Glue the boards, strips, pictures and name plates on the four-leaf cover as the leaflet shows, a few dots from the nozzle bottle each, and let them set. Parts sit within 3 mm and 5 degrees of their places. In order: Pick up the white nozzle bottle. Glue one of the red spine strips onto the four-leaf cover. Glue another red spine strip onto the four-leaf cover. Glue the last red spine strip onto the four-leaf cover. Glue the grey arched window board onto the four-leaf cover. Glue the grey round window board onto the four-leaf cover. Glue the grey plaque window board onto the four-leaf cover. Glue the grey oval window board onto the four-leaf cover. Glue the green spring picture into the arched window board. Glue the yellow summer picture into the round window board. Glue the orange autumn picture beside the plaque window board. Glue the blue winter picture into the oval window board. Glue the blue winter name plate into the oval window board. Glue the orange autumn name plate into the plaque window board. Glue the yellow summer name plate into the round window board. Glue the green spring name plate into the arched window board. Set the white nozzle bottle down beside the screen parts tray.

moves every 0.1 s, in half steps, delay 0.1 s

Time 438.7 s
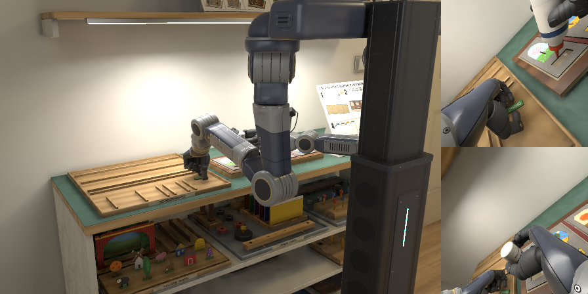C516 R517593599402514487486500599031t514523624i523569625m506570625r490542557l478541553e638591540 L485620581500600500532499405012t517472607i517434608m506456574r490460566l479461559e536595498

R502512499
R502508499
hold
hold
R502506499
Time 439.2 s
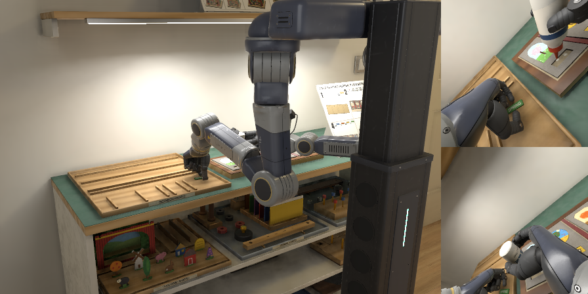C516 R517594599402513487486500599031t515523624i523569625m506570625r490542557l478541553e637591540 L486620581500600500532499405012t517472607i517434608m506456574r490460566l479461559e536595499

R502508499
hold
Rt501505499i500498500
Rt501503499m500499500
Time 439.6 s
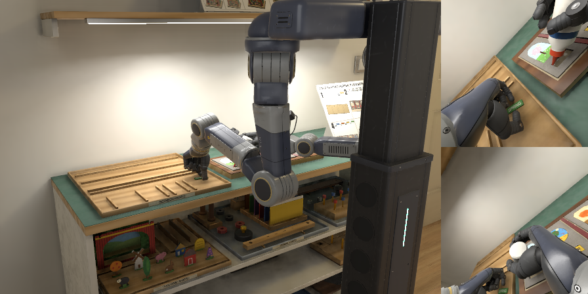C516 R517595599402514487486500599022t515529623i523566624m506566624r490543557l478541553e637592540 L485620581500600500532499405012t517472607i517434608m506456574r490460566l479461559e536595499

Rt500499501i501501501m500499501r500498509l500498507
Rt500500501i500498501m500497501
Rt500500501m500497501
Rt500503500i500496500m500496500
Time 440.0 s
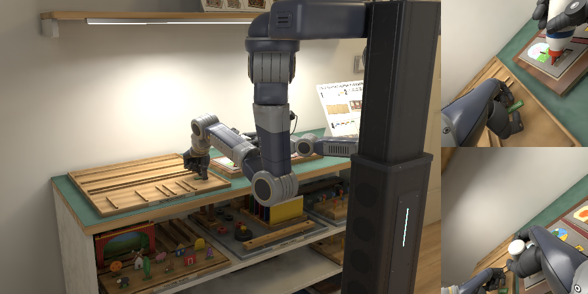C516 R517595599402514487486500599020t515529624i523565625m506564625r490540565l478539559e638591540 L486620581500600500532499405012t517472607i517434608m506456574r490460566l479461559e536595498

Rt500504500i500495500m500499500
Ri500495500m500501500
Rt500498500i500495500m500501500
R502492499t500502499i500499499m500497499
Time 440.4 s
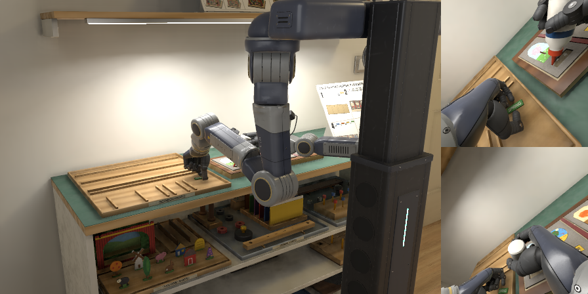C516 R517595599402514486486500599017t515530624i524561626m506564626r490540566l478539559e638591540 L486620581500600500532499405012t517472607i517434608m506456574r490460566l479461559e536595498

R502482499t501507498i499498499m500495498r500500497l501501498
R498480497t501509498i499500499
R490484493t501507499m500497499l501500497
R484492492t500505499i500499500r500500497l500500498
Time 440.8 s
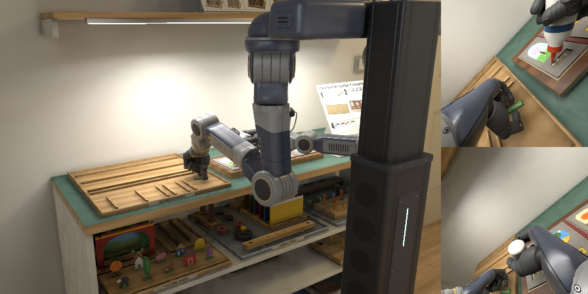C516 R516592598402514486486500599013t516533623i523561625m506562625r490541563l479540557e636592540 L486620581500600500532499405012t517472607i517434608m506456574r490460566l479461559e536595498

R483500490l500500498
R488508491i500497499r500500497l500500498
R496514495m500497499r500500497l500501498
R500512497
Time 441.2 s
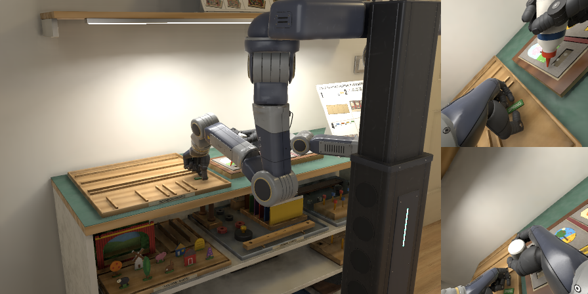C516 R513593597402514487486500599011t515534623i523560624m507561625r490541560l479540555e634592539 L485620581500600500532499405012t517472607i517434608m506456574r490460566l479461559e536595498

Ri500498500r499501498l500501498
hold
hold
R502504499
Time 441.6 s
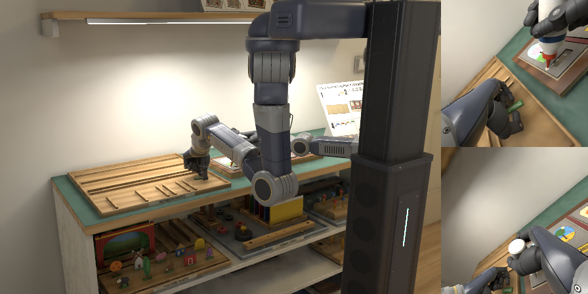C516 R513594597402514487486500599010t516534623i524560625m507560624r490541558l478541553e634592538 L486620581500600500532499405012t517472607i517434608m506456574r490460566l479461559e536595498

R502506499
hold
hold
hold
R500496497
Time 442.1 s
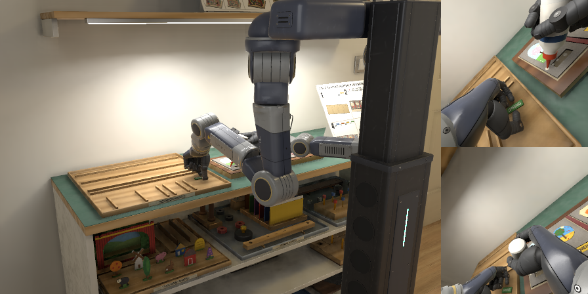C516 R513594597402514487486500599010t516534623i523559625m507560624r490541558l478541553e634592539 L486620581500600500532499405012t517472607i517434608m506456574r490460566l479461559e536595499

R502490499
R502484499t498504499r500501499
R503480500
R512486503
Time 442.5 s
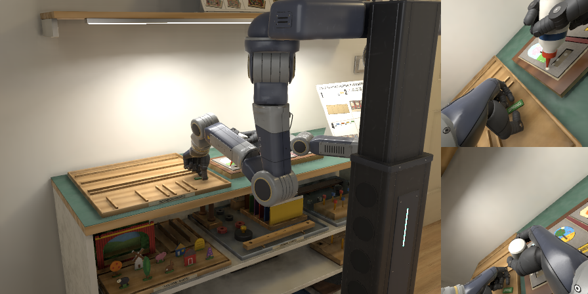C516 R513592597402514486486500599010t515534623i523559625m507560624r490542558l478541553e634592539 L485620581500600500532499405012t517472607i517434608m506456574r490460566l479461559e536595498

R523492508
R529494509
R530496510
R527498510
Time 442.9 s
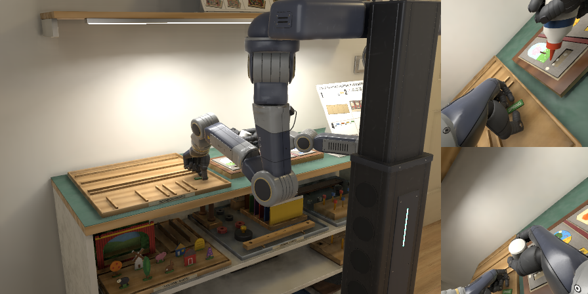C516 R518591599402514486486500599010t515535623i523559625m507560624r490542557l478541553e639591541 L486620581500600500532499405012t517472607i517434608m506456574r490460566l479461559e536595498

R520498507
hold
hold
R502500499
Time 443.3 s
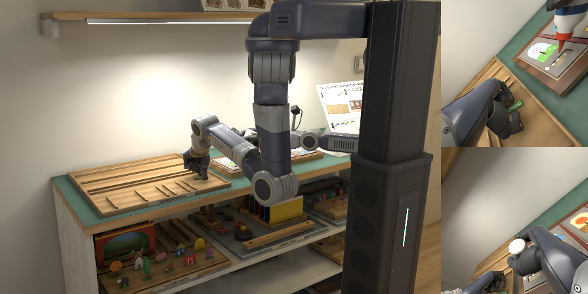C516 R521591600402514486486500599010t515535623i523559625m507560624r490542557l478541553e641591542 L486620581500600500532499405012t517472607i517434608m506456574r490460566l479461559e536595498

hold
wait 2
R505502496
R509506496
R506510495
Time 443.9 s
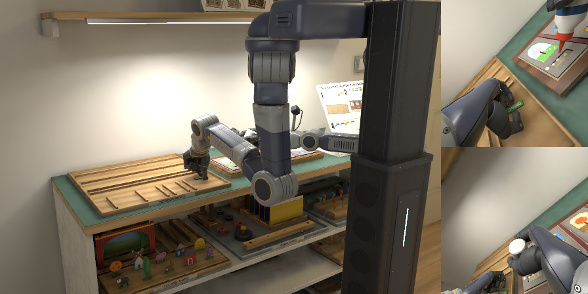C516 R522591600402514487486500599010t515535623i523559625m507560624r490542557l478541553e642590541 L485620581500600500532499405012t517472607i517434608m506456574r490460566l479461559e536595498

R505510496
R503510498
R502510499t501504499m499499500l500501499
hold
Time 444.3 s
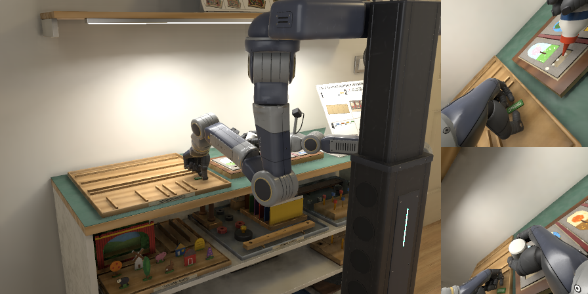C516 R522594600402514486486500599010t515535623i523559625m507560624r490542557l478541553e643590541 L486620581500600500532499405012t517472607i517434608m506456574r490460566l479461559e536595498

R502500499
hold
hold
hold
R502486499
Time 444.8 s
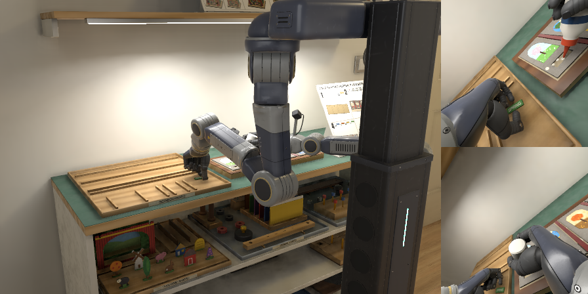C516 R522594600402514486486500599010t515535623i523559625m506560625r490542557l478542552e643590541 L486620581500600500532499405012t517472607i517434608m506456574r490460566l479461559e536595498

R503472500
R512462503500502500500
R526458505500504500500
R544470512500508500500
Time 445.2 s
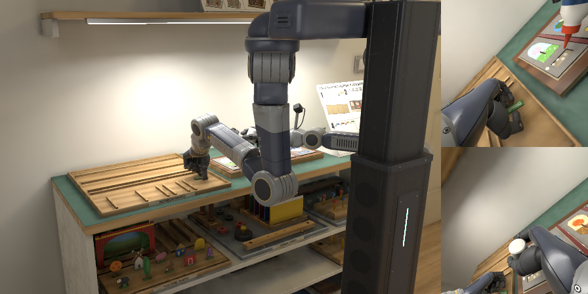C516 R525587601402514488488500599010t515535623i523559625m506560625r490542557l478542552e644590540 L485620581500600500532499405012t517472607i517434608m506456574r490460566l479461559e536595498

R556482516502510499500
R562490516502510499500
R562494516500510500500
R560494518500512500500
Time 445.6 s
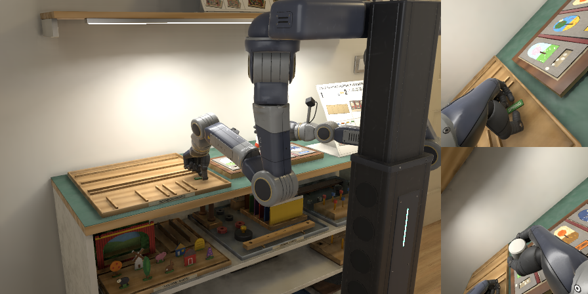C516 R538585605401515496496500600010t515535623i523559625m506560625r490542557l478542552e652585535 L486620581500600500532499405012t517472607i517434608m506456574r490460566l479461559e536595498

R560494518500512500500t499503500
R560494518500510500500
R562494516500510500500
R562494516500512500500t500504499i500498500m500497500
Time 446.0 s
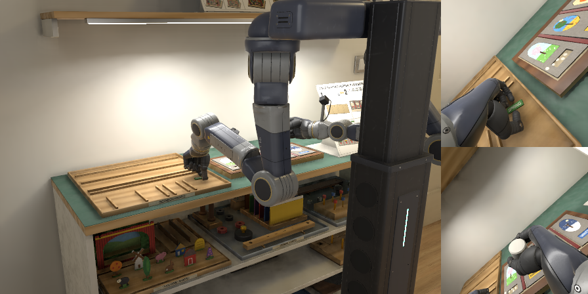C516 R551584609401515504504500600010t515534624i523559625m506560625r490542557l478542552e660579531 L486620581500600499532499405012t517472607i517434608m506456574r490460566l479461559e536595499

R561496515500512500500
R559494516500512500500
R559494516502510499500
R554494515502510499500
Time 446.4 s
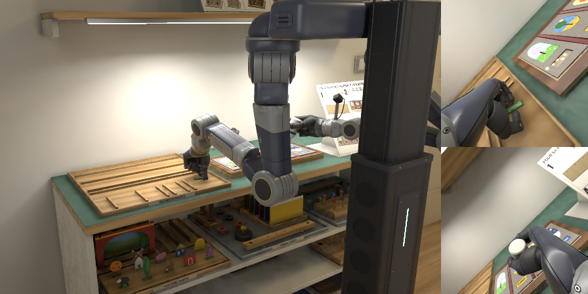C516 R565583614402516512513500599009t515534624i524559625m506559626r490542557l478542552e666572527 L486620581500600500532499405012t517472607i517434608m506456574r490460566l479461559e536595499

R547496513500510500500
R537496510
R526498505500504500500
R514498502
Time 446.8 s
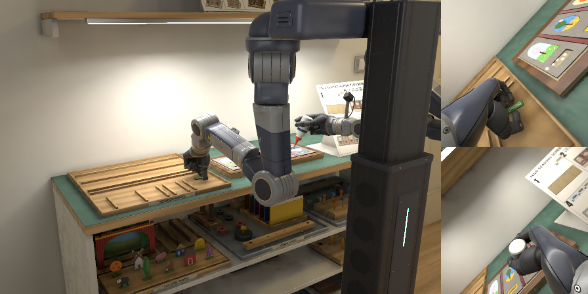C516 R573582616403516517517500598009t515534624i524559625m506559626r490542557l478542552e670567525 L486620581500600500532499405012t517472607i517434608m506456574r490460566l479461559e536595499

hold
Rt500505499i499497499m500498499
hold
hold
L502502499
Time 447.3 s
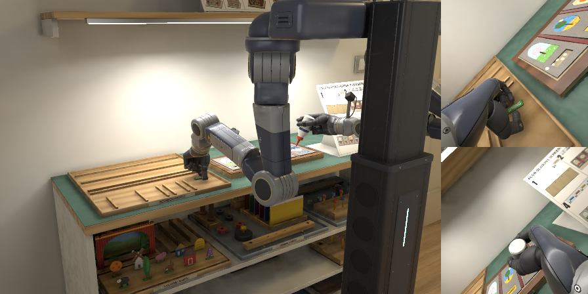C516 R574582616403516518518500598009t515534624i523558625m506559625r490542557l478542552e670567525 L486620581500600499532499405012t517472607i517434608m506456574r490460566l479461559e536595499

L502504499
hold
L499502498
L499502498
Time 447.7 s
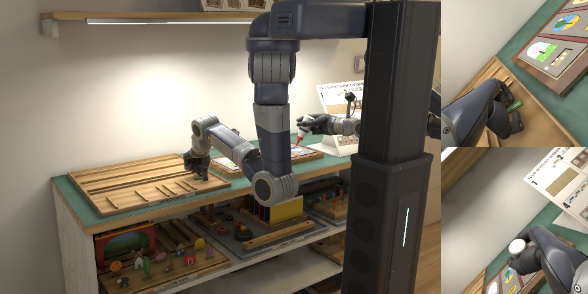C516 R574582616403516518518500598009t515534624i523558625m506559625r490542557l478542552e670567525 L486621581500600499531499405012t517472607i517434608m506456574r490460566l479461559e535595498

L499502498
L502502499
L502502499
L500502497
Li500499500
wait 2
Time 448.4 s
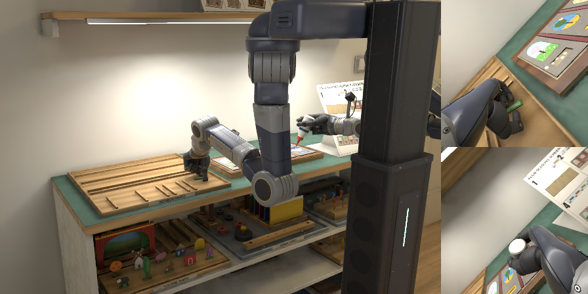C516 R574582616403516518518500598009t515534624i523558625m506559625r490542557l478542552e670567525 L486622581500600500532500405012t517472607i518434607m506456574r490460566l479461559e535595498

Lt500495500i500504501
hold
L502502499i500505501
Lt500498500i500505500
Li500505500
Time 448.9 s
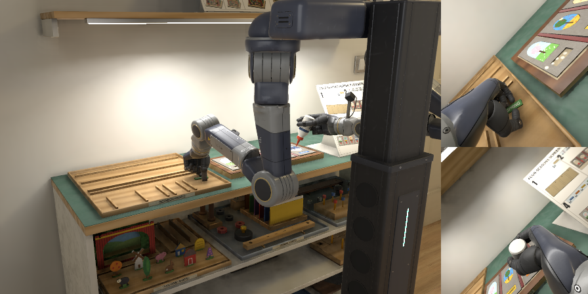C516 R574582616403516518518500598009t515534624i523558625m506559625r490542557l478542552e670567525 L486622581500600500532500405005t517467607i518438608m506456574r490460566l479461559e535595498

L500502497t500499500i500505500
Lt500498500i500505501
Lt500497500i500502501
Lt500499499i500501499
Lt501497497i501503497m500500497r500500497l500500498
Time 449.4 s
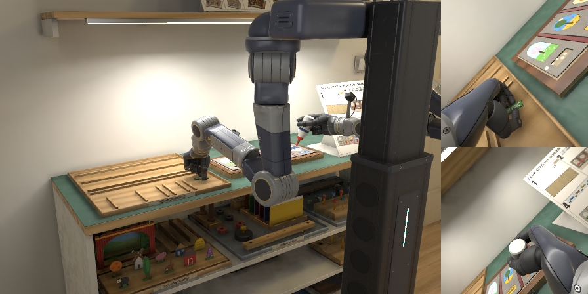C516 R574582616403516518518500598009t515534624i523558625m506559625r490542557l478542552e670567525 L486621581500600500532500405002t517466607i518442608m506456574r490460566l479461559e535595498

hold
Lt501496498i501505498m500500497r500500497l501500497
Lt500497499m500500497r500500497
Lm500500497r500500497l501499498
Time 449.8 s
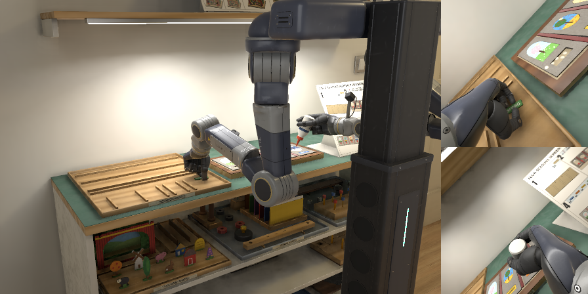C516 R574582616403516518518500598009t515534624i523558625m506559625r490542557l478542552e670567525 L486622581500600500532500405002t518466606i519442607m506456571r490460563l479461557e535595498

Lm500500497r500500497l500500498
hold
Lm500500497r500499497l500500498
hold
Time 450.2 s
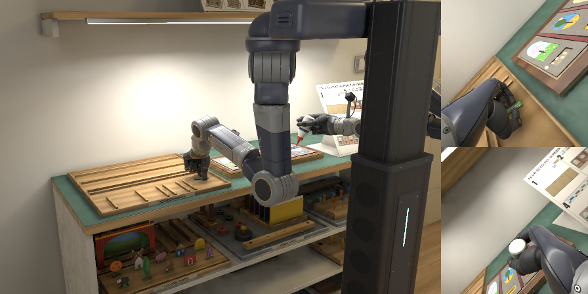C516 R574582616403516518518500598009t515534624i523558625m506559625r490542557l478542552e670567525 L486622581500600500532500405002t518466606i519442607m506456567r490460560l479461554e535595498

hold
Lt500496498m500499498r500499499l500499499
hold
hold
L500492497
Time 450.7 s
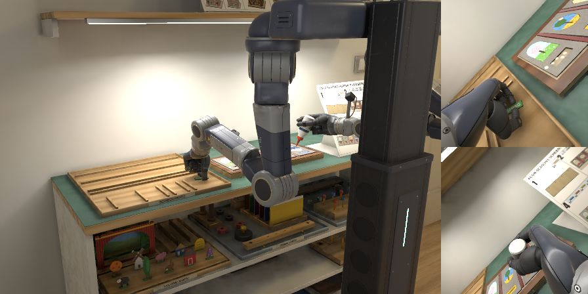C516 R574582616403516518518500598009t515534624i523558625m506559625r490542557l478542552e670567525 L486622581500600500532500405002t518466606i519443607m506455564r490458558l479459553e535595498

L500486497
L500482500
L500482500
L504478502
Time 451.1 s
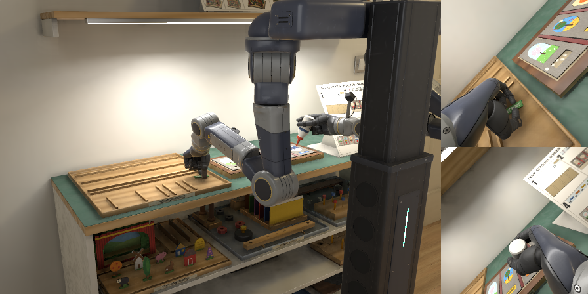C516 R574582616403516518518500598009t515534624i523558625m506559625r490542557l478542552e670567525 L486619581500600500532499405002t518466606i519443607m506455564r490458558l479459553e536595500

L511476504500496500500
L529480516500492500500
L545486527500488500500
Rt501505499i500498500m500497498 L554492532500486500500
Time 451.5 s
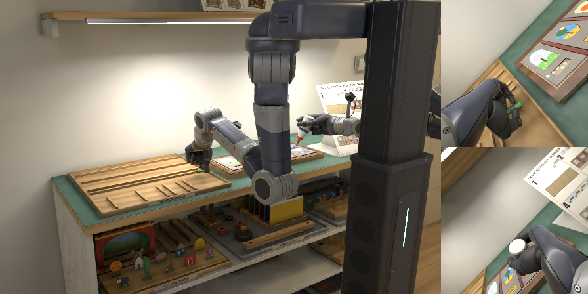C516 R574582616403516518518500598009t515534624i523558625m506559625r490542557l478542552e670567525 L490615584500600499536499407002t518466606i519443607m506455564r490458558l479459553e536595500

L557494533500486500500
L559496533500486500500
L559500533500488500500
L558502532500488500500
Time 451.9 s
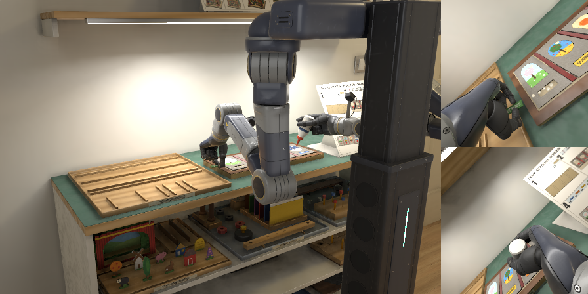C516 R574582616403516518518500598009t515534624i524559625m506559625r490542557l478542552e670567525 L502614591500600499545499411002t518466606i519443607m506455564r490458558l479459553e535595501

L559500529500488500500
L555500527502490499500
L544502522502492499500
L531506515
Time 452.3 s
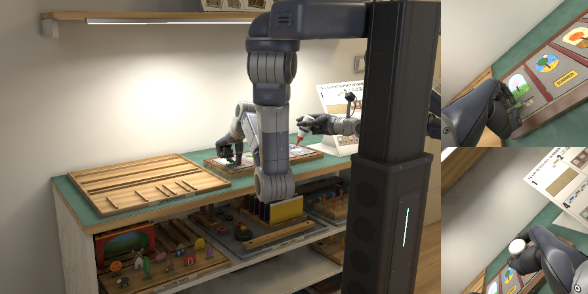C516 R574582616403516518518500598009t515534624i524559625m506559625r490542557l478542552e670567525 L515614598501600500553499415002t518466606i519443607m506455564r490458558l479459553e536595505

L519512509500498500500
L507508502
hold
hold
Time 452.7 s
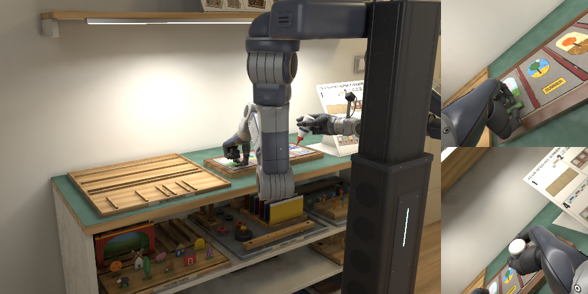C516 R574582616403516518518500598009t515534624i524559625m506559625r490542557l478542552e670567525 L518616600501600500554499416002t518466606i519443607m506455564r490458558l479459553e536595505

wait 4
L499500496500498500500
hold
hold
L502500496
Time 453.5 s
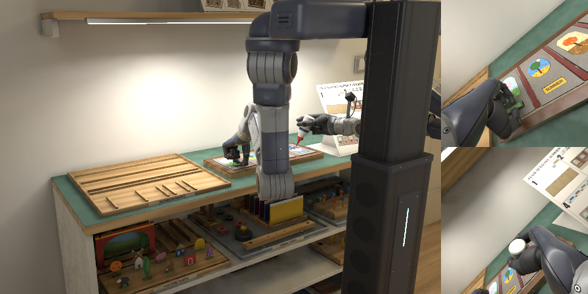C516 R574582616403516518518500598009t515534624i524559625m506559625r490542557l478542552e670567525 L518616599501600500555499416002t518466606i519443607m506455564r490458558l479459553e536595505

Rm500498500
L500500497500498500500
hold
L500500497
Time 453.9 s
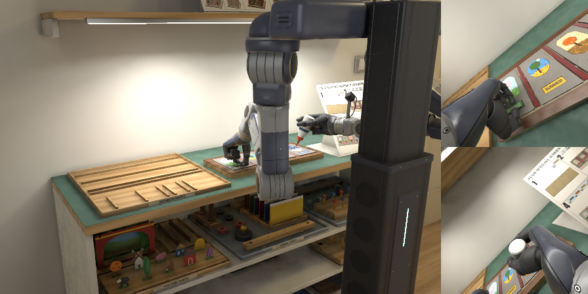C516 R574582616403516518518500598009t515534624i524559625m506559626r490542557l478542552e670567525 L518616599501600500556499417002t518466606i519443607m506455564r490458558l479459553e536595505

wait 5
L502500499
hold
L502498499500502500500
hold
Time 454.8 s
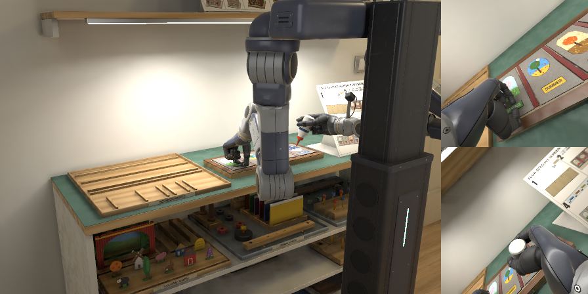C516 R574582616403516518518500598009t515534624i524559625m506559626r490542557l478542552e670567525 L518616599501600499555499417002t518466606i519443607m506455564r490458558l479459553e536595505

hold
L499500498
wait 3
Lt500498499i500502499
Lt499500500i500501500
Lt500502500i500498500
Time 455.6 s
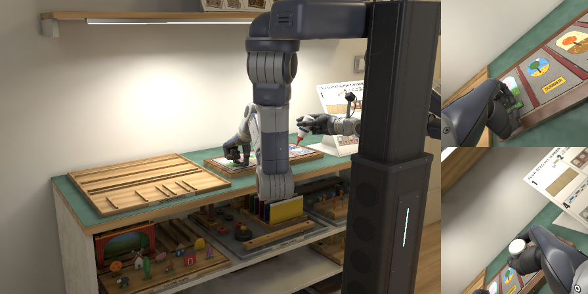C516 R574582616403516518518500598009t515534624i524559625m506559626r490542557l478542552e670567525 L518616599501600499555499416002t518466606i519443607m506455564r490458558l479459553e536595505

Lt500503500i500497500
Lt500505500i499494500m500500501
Li499493500m500501505r500501504l500501503
Lm500500506l500501504
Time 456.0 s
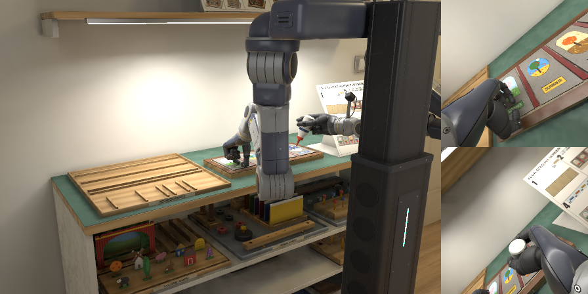C516 R574582616403516518518500598009t515534624i524559625m506559626r490542557l478542552e670567525 L518616599501600499555499416007t517469606i518440607m506455564r490458558l479459553e536595505

Lm500500506l500501503
Lm500501505r500500502l500500502
Lm500501504r500500502l500500502
hold
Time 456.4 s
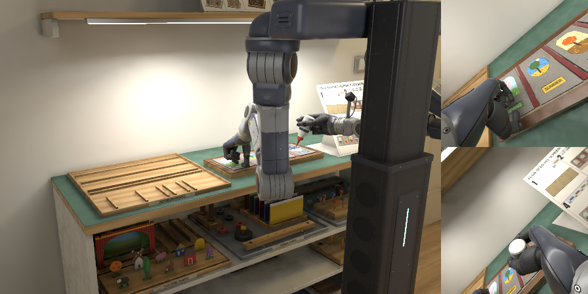C516 R574582616403516518518500598009t515534624i524559625m506559626r490542557l478542552e670567525 L518616599501600499555499416011t517472606i518434607m506456572r490459562l478460557e536595505

Lr500500502l500500502
Lr500500502
Lr500500502l501501502
hold
L500498497
L502496496
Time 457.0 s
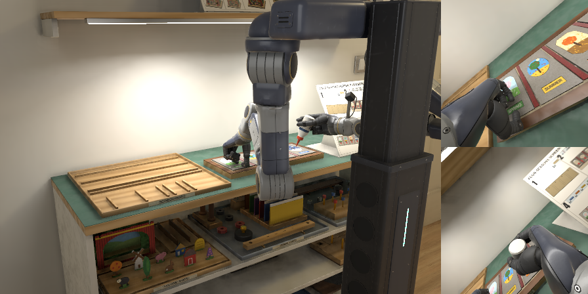C516 R574582616403516518518500598009t515534624i524559625m506559626r490542557l478542552e670567525 L518616599501600499555499416011t517472606i518434607m506457574r490459566l479461560e536595505

L504496492
L504496489
L505496486
L505498486
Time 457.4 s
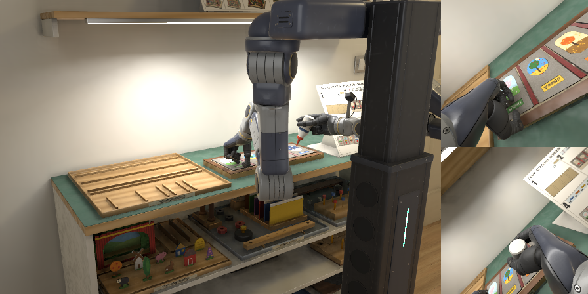C516 R574582616403516518518500598009t515534624i524559625m506559626r490542557l478542552e670567525 L519616597501600499555499416011t517472606i518434607m506457574r490459566l479461560e535595503

L503500488
L503502488
Rt502505499i499497499m500498499 L503502490
L502502493
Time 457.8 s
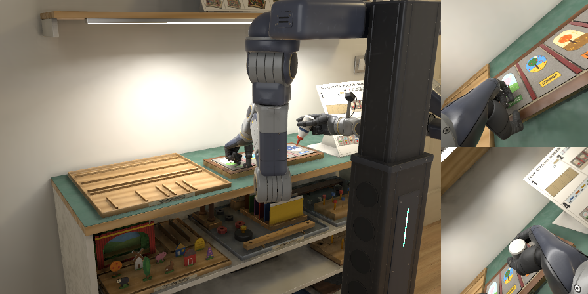C516 R574582616403516518518500598009t515534624i524559625m506559626r490542557l478542552e670567525 L520616595501600499555499416011t517472606i518434607m506457574r490459566l479461560e534595501

hold
L500500497
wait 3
L499502498
L499504498
L500504497
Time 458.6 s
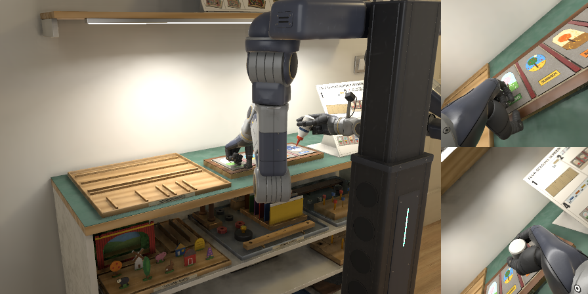C516 R574582616403516518518500598009t516534624i523559625m506558625r490542557l478542552e670567525 L520617595501600499555499416011t517472606i518434607m506457574r490459566l479461560e534595500

L500502497
L500504497i500500501
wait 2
Rt500505498i500498499m500498498
hold
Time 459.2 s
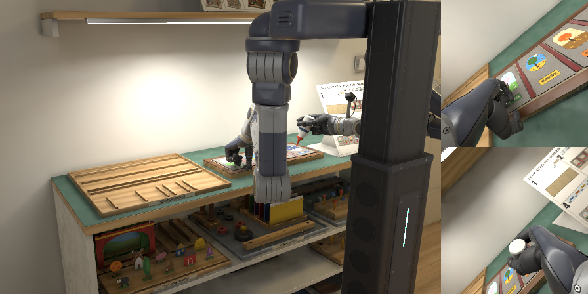C516 R574582616403516518518500598009t516534624i523559625m506558625r490542557l478542552e670567525 L520617595501600500555500416011t517472606i518435607m506457574r490459566l479461560e533595500

hold
Li499500502
hold
L500498497
L500488497
